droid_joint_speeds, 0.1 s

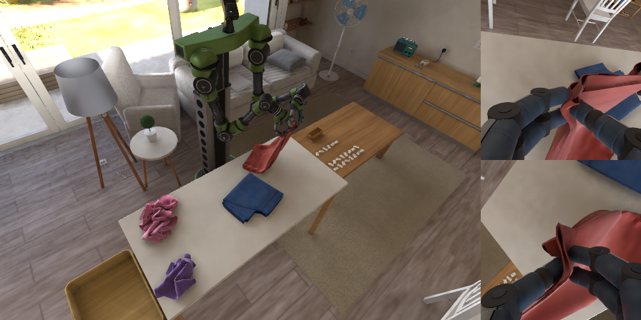R joints -37 10 135 -4 -88 167, 476 8 1108, 35 3 -93, -69 -66 -29, 0, tips 0 -2 144, 12 15 145, -12 14 146. L joints 25 -1 129 89 -110 78, 476 153 1103, 58 -54 -60, -44 -84 33, 0, tips 0 16 143, 12 -1 145, -12 1 145. Torso joints 656. Base. Camera 1020 -1048 2140, -42 51 -75, 73 68 5

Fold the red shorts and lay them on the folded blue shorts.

[-0.28, 0.33, 0.11, -0.42, -0.45, -0.06, 1.00, 0.000, 0.000, 0.000, 0.000, 0.000, 0.000, 0.000, 0.000, 0.000, 0.19, 0.02, 0.27, 0.35, 0.02, 0.24, 1.00, 0.000, 0.000, 0.000, 0.000, 0.000, 0.000, 0.000, 0.000, 0.000, 0.000, 0.000, 0.000, 0.00]
